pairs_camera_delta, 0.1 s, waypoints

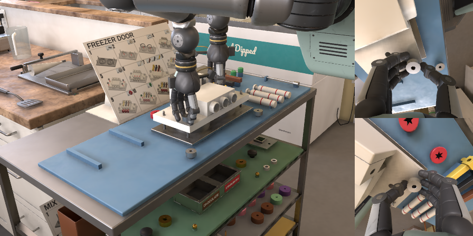R 146 -124 1396, 4 91 41, -5 -41 91, 25, tips 0 -21 144, 23 18 145, 0 21 147, -23 16 146. L 30 -3 1142, 4 91 42, 41 37 -83, 25, tips 0 21 144, 23 -18 146, 0 -22 147, -23 -17 146. Base. Camera 566, -4 -91 -42

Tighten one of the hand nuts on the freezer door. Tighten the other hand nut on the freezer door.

R: position x=+1 y=+0 z=+2 rotation rx=+1.1 ry=+26.8 rz=+12.2 grip=-15 thumb thumb_x=+0 thumb_y=+3 thumb_z=-1 index index_x=+0 index_y=+0 index_z=+0 middle middle_x=+0 middle_y=-3 middle_z=+0 ring ring_x=+0 ring_y=+0 ring_z=+0 | L: position x=+0 y=-1 z=+0 rotation rx=+1.0 ry=+26.6 rz=+12.6 grip=-15 thumb thumb_x=+0 thumb_y=-2 thumb_z=-1 index index_x=+0 index_y=+0 index_z=+0 middle middle_x=+0 middle_y=+2 middle_z=-1 ring ring_x=+0 ring_y=+0 ring_z=+0 | base forward=+0 left=-1 turn_left=+0.0
